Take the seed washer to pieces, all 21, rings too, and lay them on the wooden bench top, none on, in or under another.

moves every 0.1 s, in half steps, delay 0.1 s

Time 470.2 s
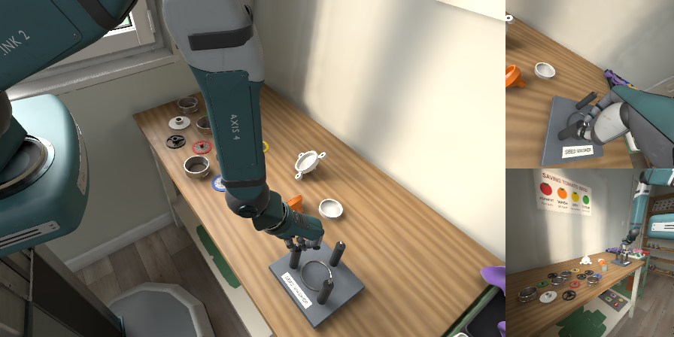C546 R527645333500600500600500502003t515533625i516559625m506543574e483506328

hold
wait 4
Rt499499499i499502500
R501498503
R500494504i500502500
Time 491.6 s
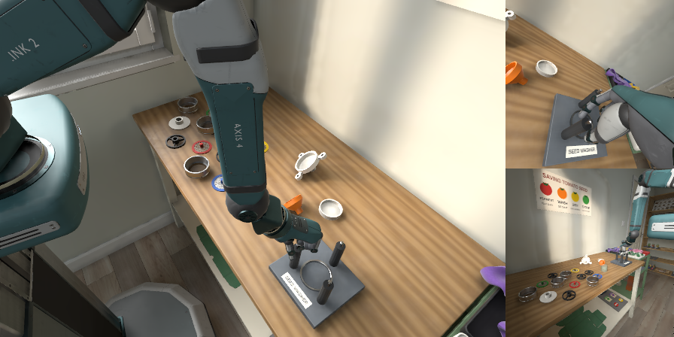C546 R527649333500600500600500503006t501532624i529561625m507545569e485509329

Rt511498500i490502500
Rt506503499i495496499
Rt503510499i500490499
Rt501512498i501488498
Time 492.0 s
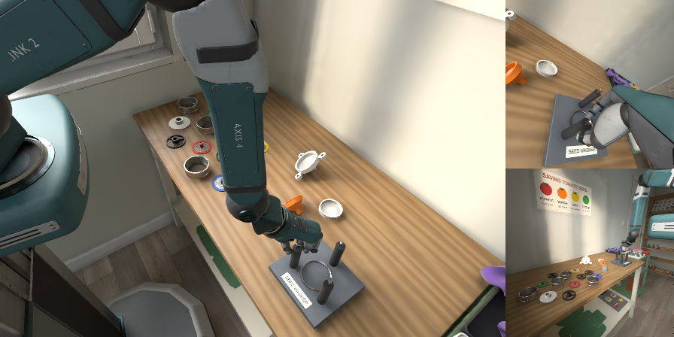C546 R527649333500600500600500503013t515527625i515565625m507545569e485509329

Rt498510498
Rt498510498i502491498
Rt497510497i503491497
Rt497511497i504490497
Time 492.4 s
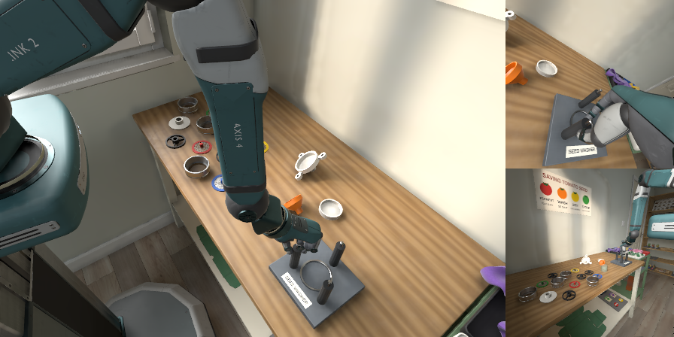C546 R527649333500600500600500503008t514530625i516561625m507545569e485509329

Rt496512498i504490497
Rt496513498i504489497
Rt497513498i503489497
Rt499513498i502488497
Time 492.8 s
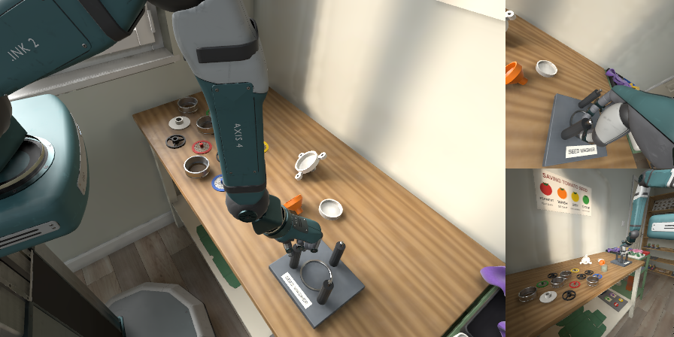C546 R527649333500600500600500502006t508532625i521560625m507545569e485509329

hold
Rt497501500i504498500
Rt496498500i505501499
Rt496497500i504502499
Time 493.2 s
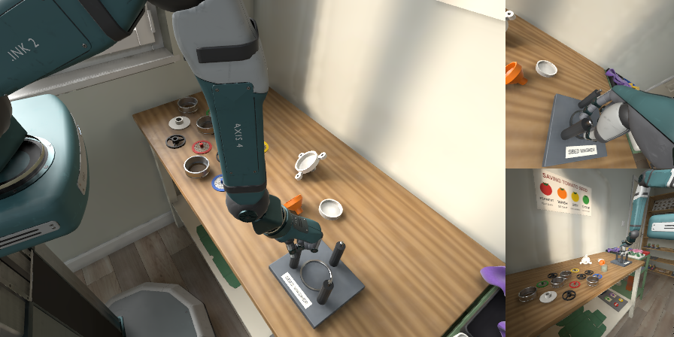C546 R528649333500600500600500502000t503536624i527558626m507545569e485509329

Rt501494500i499505500
Rt508492500i492507500
Rt514492500i487507500
Rt513495500i487504500
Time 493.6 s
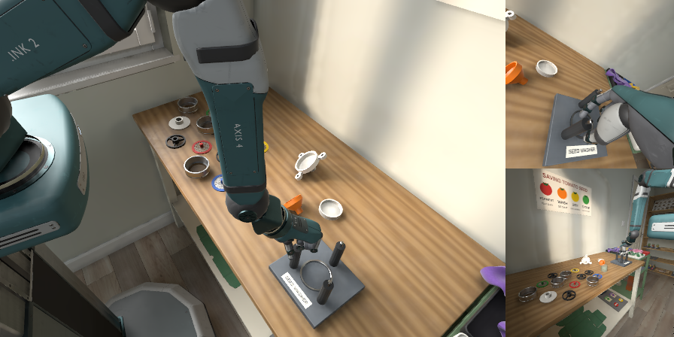C546 R527649333500600500600500503008t503531624i527563625m507545569e485509329

Rt508501500i493498500
Rt503508499i498492499
Rt501512498i501488498
Rt499511498i502489498
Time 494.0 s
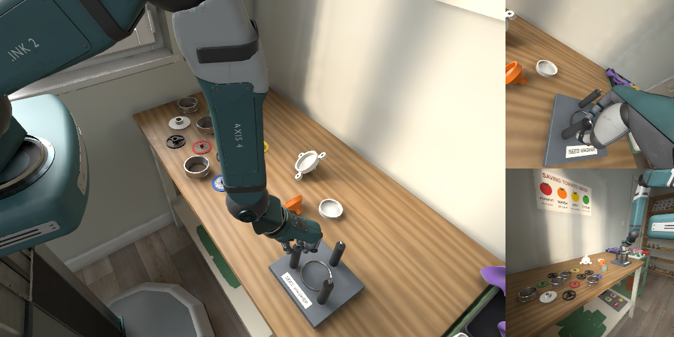C546 R527649333500600500600500503010t516529624i515563625m507545569e485509329

Rt498510498
Rt497510498
Rt497511498i503491497
Rt496512498i504490497
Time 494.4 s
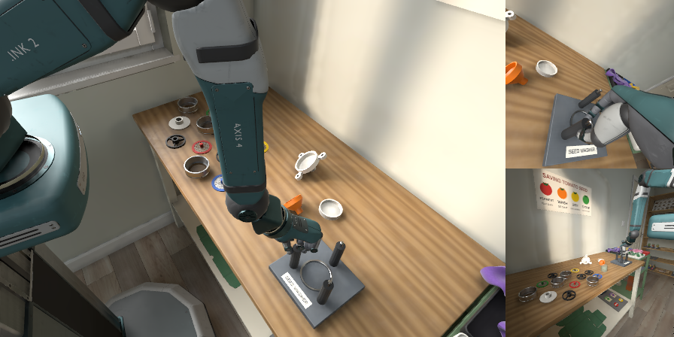C546 R527649334500600500600500503008t514530625i516561625m507545569e485509329

Rt496513498i505489497
Rt496513498i504489497
Rt498513498i503488497
Rt500513498i501488497
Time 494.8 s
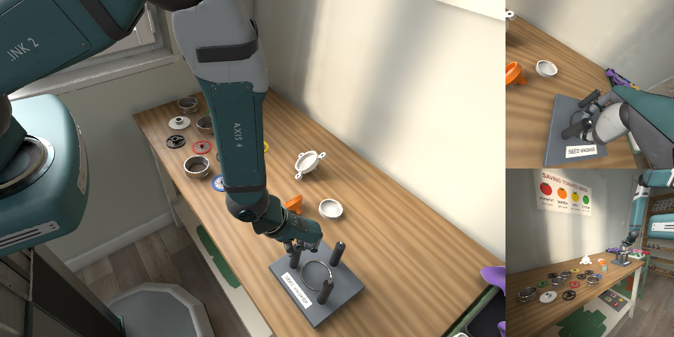C546 R527649333500600500600500503005t508532625i523560626m507545569e485509329

Rt497502500i503497500
Rt495499500i503500500
Rt495498500i503502500
Rt499496499i501503499
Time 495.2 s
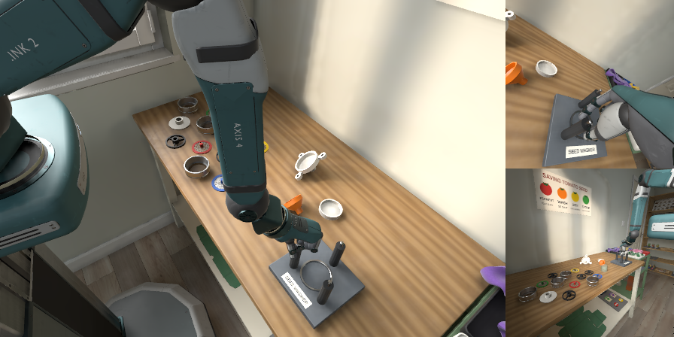C546 R528649333500600500600500502001t502535625i529558626m507545569e485509329

Rt506493499i495506499
Rt512492500i488507500
Rt514493500i486506500
Rt510498500i491501500
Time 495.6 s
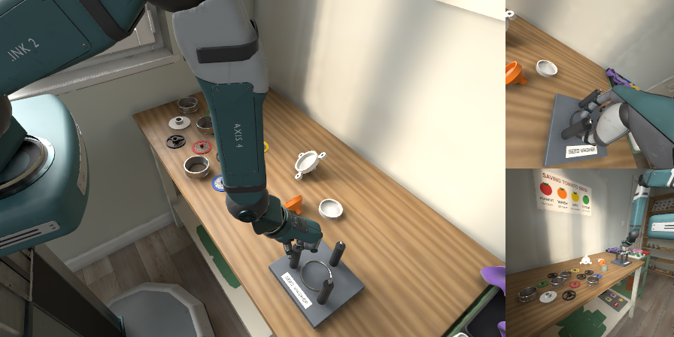C546 R527649333500600500600500503010t506529625i524564625m507545569e485509329

Rt506505499i497495499
Rt502511498i501489498
Rt501512498i501488498
Rt498510498
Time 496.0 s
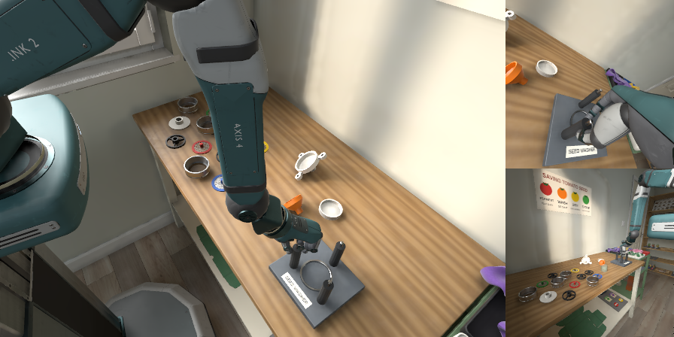C546 R527649333500600500600500503009t516530624i516562625m507545569e485509329

Ri502491498
Rt497511498i503491497
Rt496511498i504490497
Rt496512498i505490497
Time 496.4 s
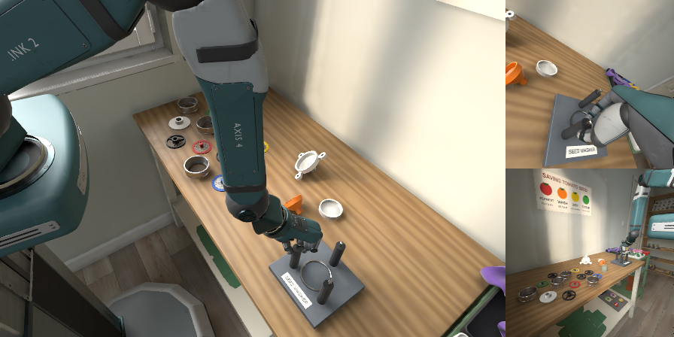C546 R527649334500600500600500503008t514530625i517561625m507545569e485509329

Rt496513498i504489497
Rt497514498i503488497
Ri501488497
Rt500513498i500488497
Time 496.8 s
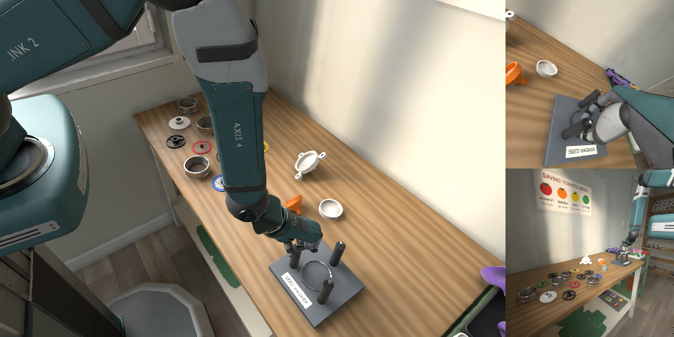C546 R527649334500600500600500503004t507533625i524560626m507545569e485509329

Rt495501499i503499499
Rt494499499i504501499
Rt496497500i502503500
Rt502494500i497505500
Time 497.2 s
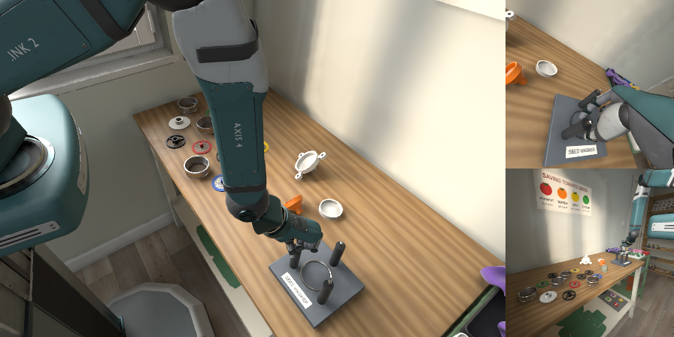C546 R527649333500600500600500502001t501535624i529558625m507545569e485509329

Rt510492500i491507500
Rt515493500i487506500
Rt513496500i490503500
Rt507502499i494497499
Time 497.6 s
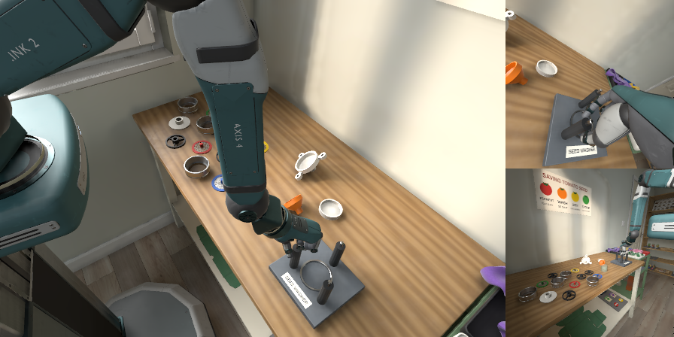C546 R527649333500600500600500503012t509528625i521565625m507545569e485509329

Rt503508499i499491499
Rt501512498i501488498
Rt498511498
Ri502491498
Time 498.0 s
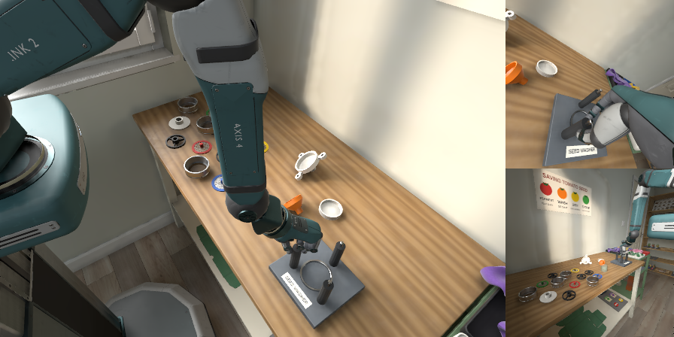C546 R527649333500600500600500503009t516529624i515562625m507545569e485509329

Rt497510498
Rt497511498i504490497
Rt496512498i505490497
Rt496513498i505489497
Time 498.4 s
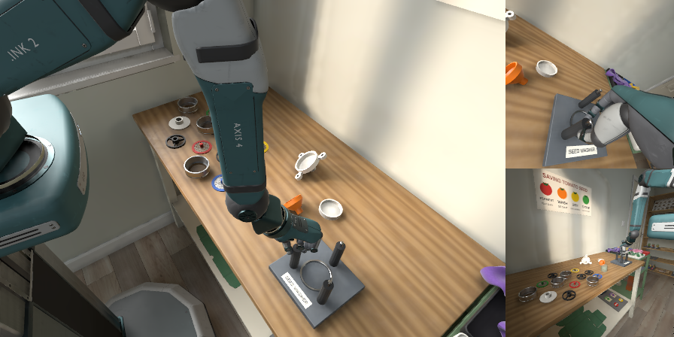C546 R527649334500600500600500503008t513530625i517561626m507545569e485509329

Rt497513498i503489497
Rt498513498i501488497
Rt500513498i500488497
Rt496503499i503497499
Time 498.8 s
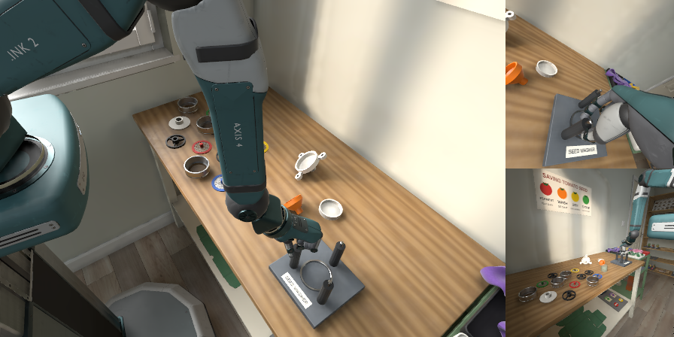C546 R527649334500600500600500503003t506533625i525559626m507545569e484509329

Rt494500499i504500499
Rt495498500i504502500
Rt500495500i500504500
Rt507493500i493507500
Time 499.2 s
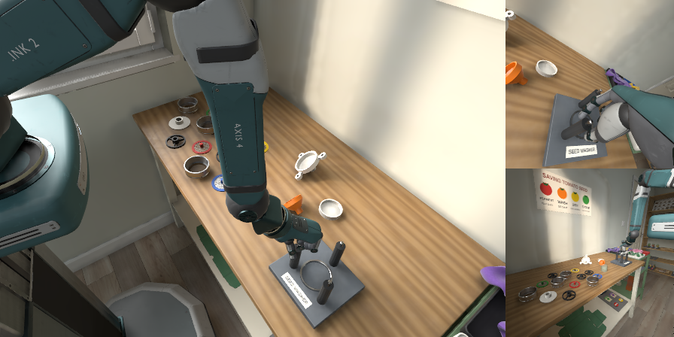C546 R527649333500600500600500503002t500534624i530558625m507545569e485509329

Rt513493500i487507500
Rt514494500i487505500
Rt509499500i492500500
Rt504506499i497493499
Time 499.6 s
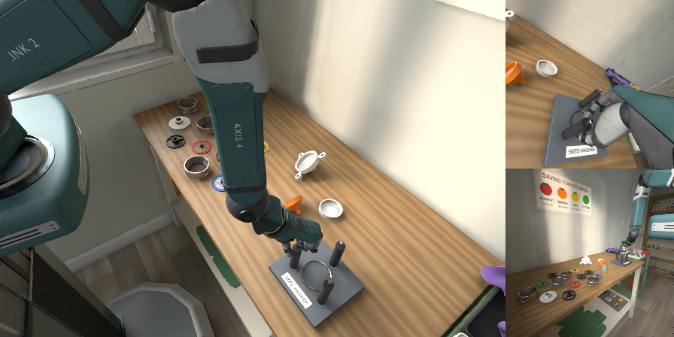C546 R527649333500600500600500503013t512527625i518566625m507545569e485509329

Rt502511498i501488498
Rt499511498i502489498
Rt498510498
Rt497510498
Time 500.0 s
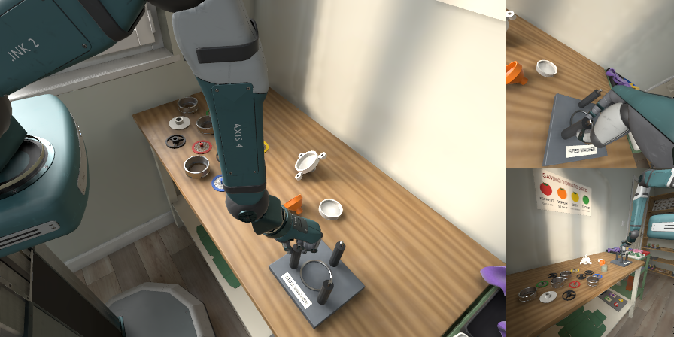C546 R527649333500600500600500503009t516529625i516561625m507545569e485509329

Rt497511498i503491497
Rt496512498i504490497
Rt496512498i504490497
Rt497513498i504489497
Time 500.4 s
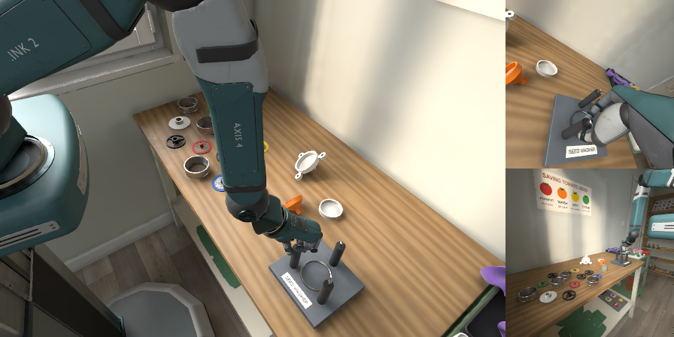C546 R527649334500600500600500503008t512530625i519561625m507545569e485509329

Rt498513498i503488497
Rt499513498
Rt496503499i503497499
Rt495501499i503499499
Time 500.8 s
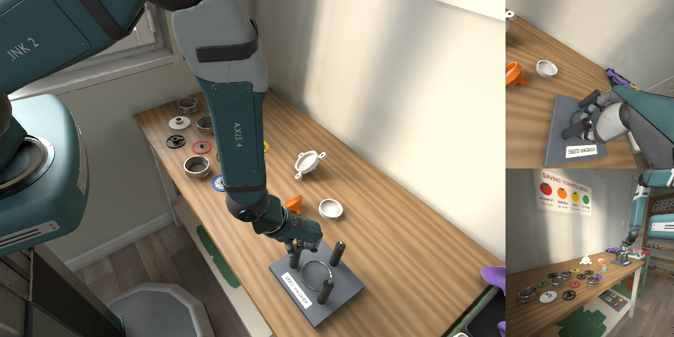C546 R527649334500600500600500503002t505534625i526558626m507545569e485509329

Rt494499500i504501500
Rt498497500i502503500
Rt504494500i496506500
Rt511492500i490507500
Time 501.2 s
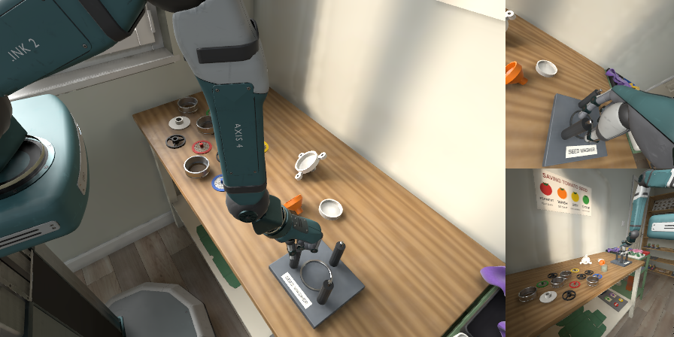C546 R527649333500600500600500503003t499533625i530559625m507545569e485509329

Rt514493500i486506500
Rt511497500i490502500
Rt506504499i495496499
Rt503510498i500490498
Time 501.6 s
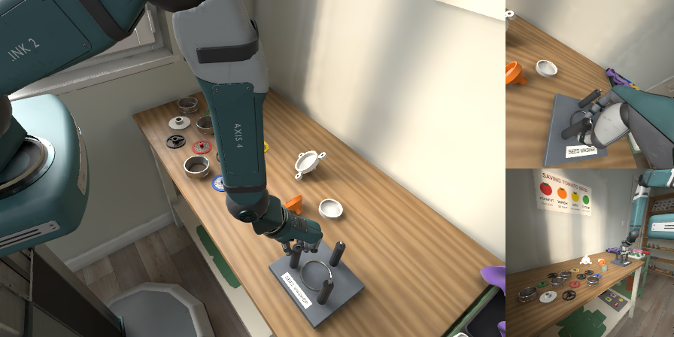C546 R527649333500600500600500503014t514526625i516566625m507545569e485509329

Rt501512498i501488498
Rt499510498i502490498
Rt498510498
Rt497510497
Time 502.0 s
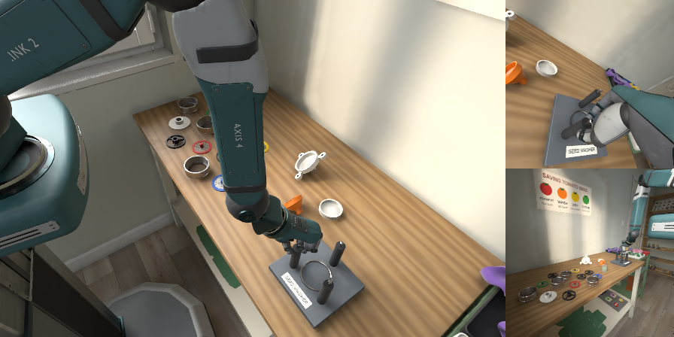C546 R527649333500600500600500503008t515530625i515561625m507545569e485509329

Ri503491497
Rt497511497i504490497
Rt497512498i504490497
Rt497512498i503489497
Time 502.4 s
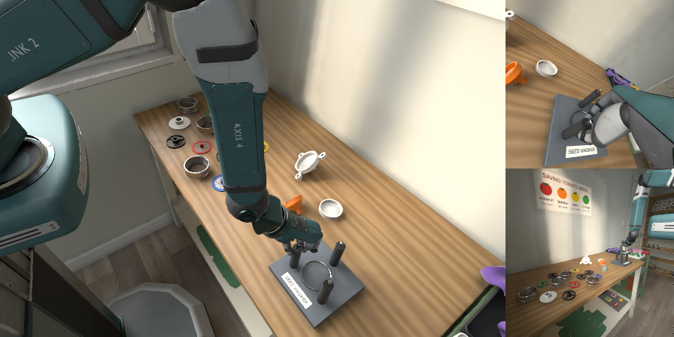C546 R527649333500600500600500503008t512530624i518561625m507545569e485509329

Rt498512498i502489497
Rt500512498i501489497
Rt498500500i503500500
Rt497497500i504503500
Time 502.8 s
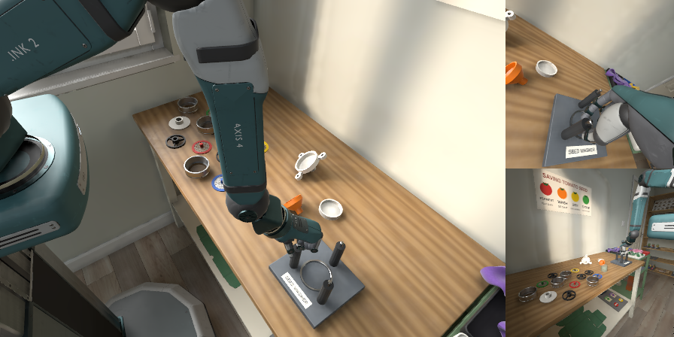C546 R528649333500600500600500502003t505534624i524559625m507545569e485509329

Rt497496500
Rt501495500i499504500
Rt507494500i493505500
Rt512495500i489505500
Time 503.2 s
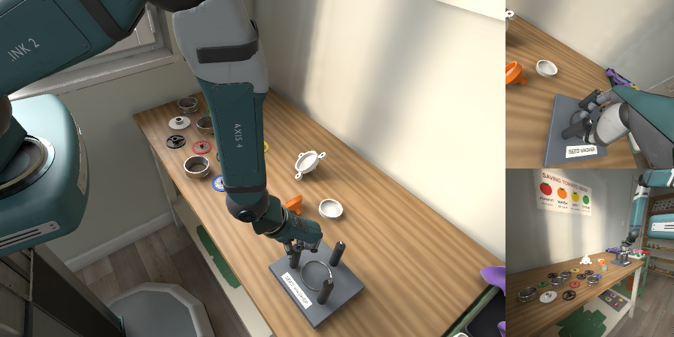C546 R527649333500600500600500503008t503530624i527562625m507545569e485509329

Rt511497500i490503500
Rt507502500i495498500
Rt503508499i499492499
Rt501512498i501487498
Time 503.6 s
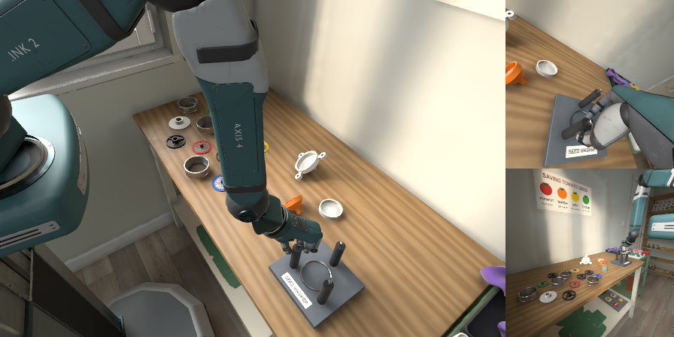C546 R527649333500600500600500503014t516526624i515567626m507545569e485509329

Rt498511498i501489498
hold
Ri502491497
Rt498510498
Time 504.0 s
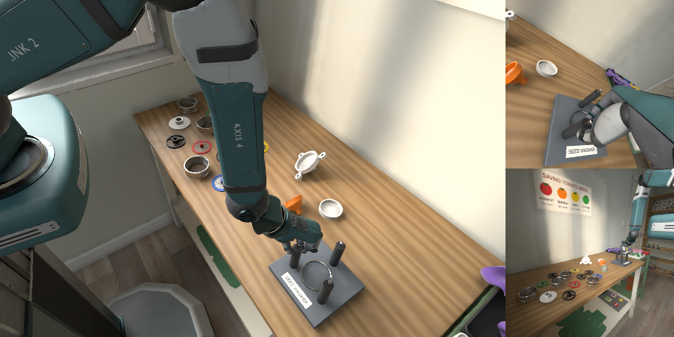C546 R527649334500600500600500503008t515530625i515561626m507545569e485509329

hold
Rt498510497i502491497
hold
Rt498510497i502491497
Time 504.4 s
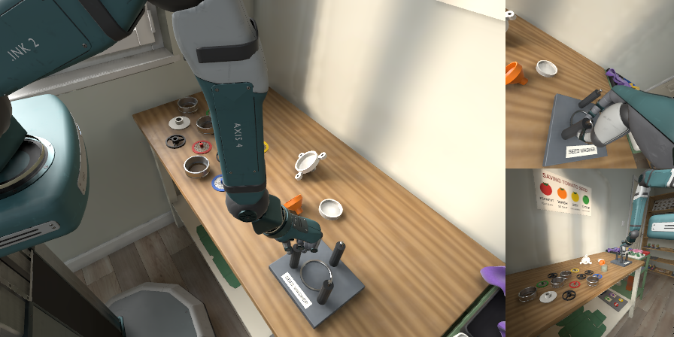C546 R527649334500600500600500503008t514530625i516561625m507545569e485509329

hold
Rt498501500i501501500
Rt498498500i501504500
Rt498496500i501505500
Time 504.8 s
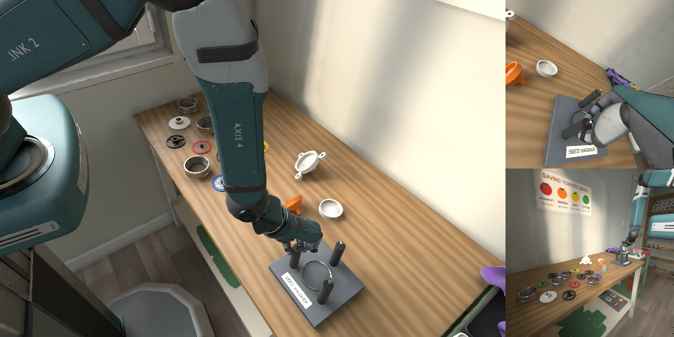C546 R527649334500600500600500503008t513530625i518562625m507545569e485509329

Rt499497500
Rt502498500i498502500
Rt504499500i496501500
Rt505499500
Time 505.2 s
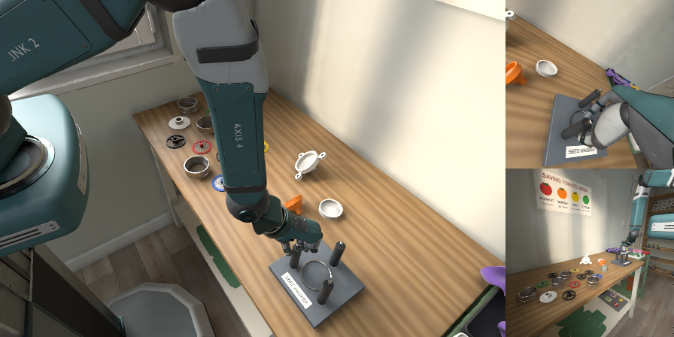C546 R527649333500600500600500503014t512526625i518566625m507545569e485509329

Rt503501500i498498500
Rt501506499i500494499
Rt500511498i501489498
Rt501512498i502488498
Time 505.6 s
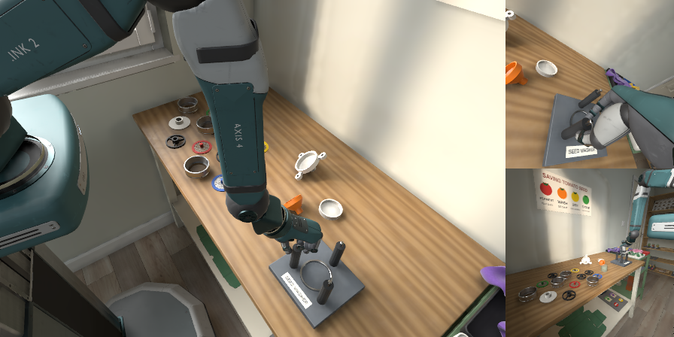C546 R527649333500600500600500503012t516527624i515565625m507545569e485509329

Rt498510498
hold
hold
hold
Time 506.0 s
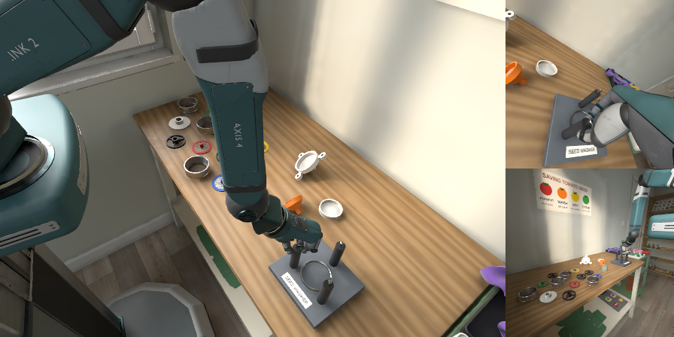C546 R527649333500600500600500503008t515530625i516561626m507545569e485509329

hold
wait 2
Ri502491497
Rt499510498
Rt500507498i501494498
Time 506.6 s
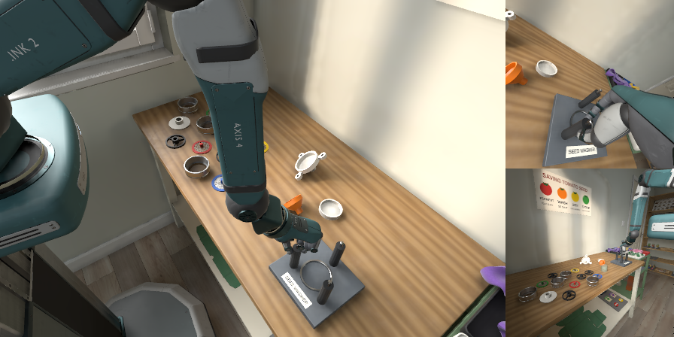C546 R527649333500600500600500503008t515530625i516561625m507545569e485509329

Rt500500499i500501499
Rt500496500i500505500
hold
hold
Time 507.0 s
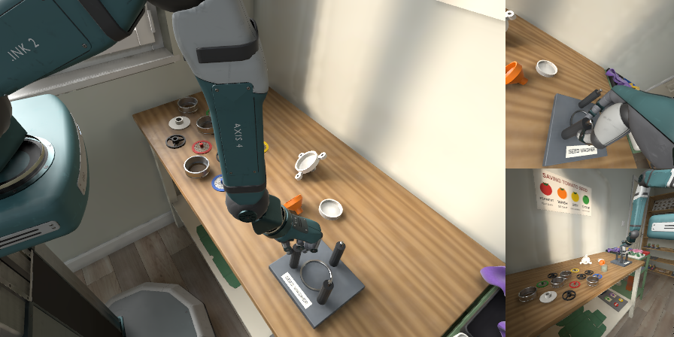C546 R527649333500600500600500503011t514528624i516563625m507545569e485509329

Ri499502500
Ri499501500
Ri500499500
Ri499500500m500500502
Rt501500500i499501500m499500502
Rm499500502
Rt501506500i500496500m500499504
hold
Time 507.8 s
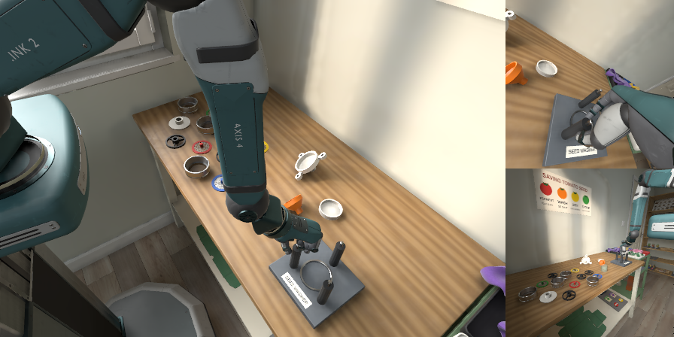C546 R527649333500600500600500503015t515526625i515567625m506545571e485509329

Rt500506500i500495500
Rt500500499i500495500
Rt500502499i500499500
Rt501507498i501496498m500500499
Rt501512497i501493497m500500497
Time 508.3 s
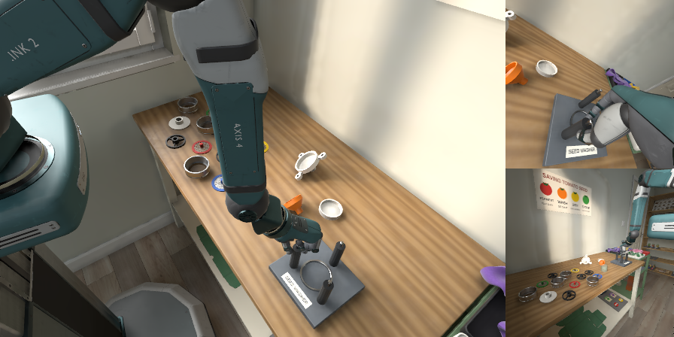C546 R527649333500600500600500503009t515529625i515562626m507544574e485509329

Ri501493498
Rt501510498m500500497
Rm500500497
Rm500500497
Rm500500497
hold
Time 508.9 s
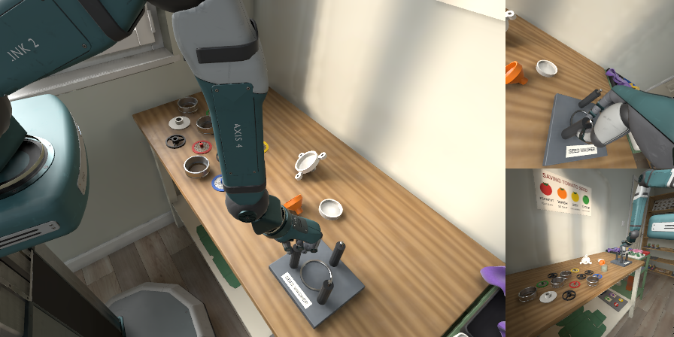C546 R527649333500600500600500503008t515530625i515562625m507544569e485509329

Rm500500497
hold
Rm500500497
hold
Rm500501498
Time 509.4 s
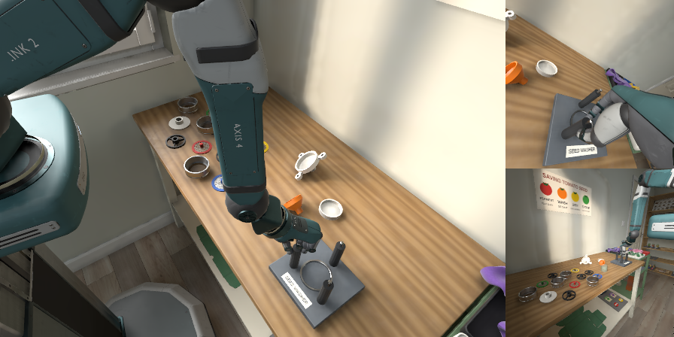C546 R527649333500600500600500503008t515530625i515562625m507544565e485509329

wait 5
Rt501505499i501496499m500500501
Rt500496500i500504500m500500502
Rt500495500i500505500m500500503
Ri499504500m500500503
Rt501498500
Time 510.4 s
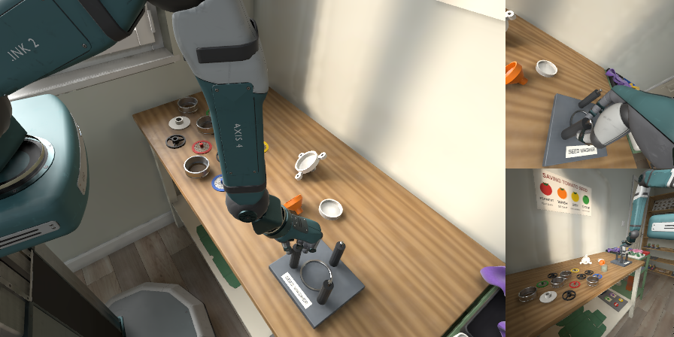C546 R527649333500600500600500503013t515527625i516565625m507545565e485509329

Rt502500500m500500502
Rt502501500i500499500
Rt501505500i501496500m500500502
Rt500509499i501491499
Rt500512498i502488498
